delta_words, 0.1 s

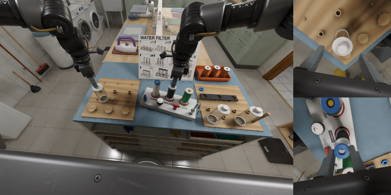R 146 404 398, 0 100 0, 33 0 94, 32. L -279 394 409, 0 100 0, 42 0 -91, 77. Camera 1465, 0 80 60, 100 0 0

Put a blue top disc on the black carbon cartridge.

R down 4 away 1 close 32 L right 0
